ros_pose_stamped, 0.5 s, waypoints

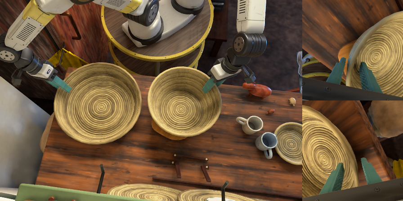R 141 -603 70, 40 23 -89, -78 -44 -46, 42. L 519 -147 115, -5 -29 -96, -18 -94 29, 34. Camera 694 -569 1022, -28 21 -93, 61 79 0
right_pose: {position: {x: 0.1407, y: -0.6032, z: 0.0704}, orientation: {x: -0.839, y: 0.491, z: -0.117, w: 0.204}}
right_gripper: {position: 0.0419}
left_pose: {position: {x: 0.5190, y: -0.1470, z: 0.1154}, orientation: {x: 0.985, y: -0.091, z: -0.013, w: 0.147}}
left_gripper: {position: 0.0343}

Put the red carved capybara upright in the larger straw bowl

right_pose: {position: {x: 0.1149, y: -0.6180, z: 0.1283}, orientation: {x: -0.839, y: 0.490, z: -0.117, w: 0.204}}
left_pose: {position: {x: 0.5304, y: -0.1165, z: 0.1763}, orientation: {x: 0.992, y: -0.031, z: -0.012, w: 0.125}}
left_gripper: {position: 0.0743}
